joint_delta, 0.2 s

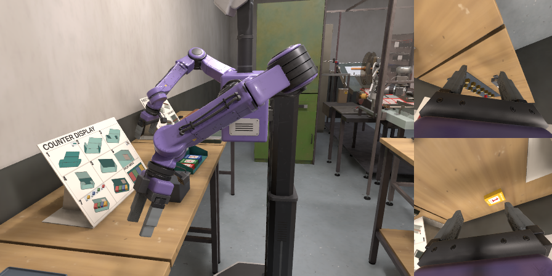R joints 124 21 50 107 65 72 -98, 538 -103 1034, 43 -15 -89, 33 94 -1, 94. L joints 55 133 95 130 55 47 -133, 281 594 993, 33 33 -89, -70 71 0, 70. Torso joints 827. Base. Camera 12 1158 1374, 16 -95 -27, -99 -16 -3

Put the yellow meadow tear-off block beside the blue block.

R427492493396505405375500 L500499500500500501500500 B500500500
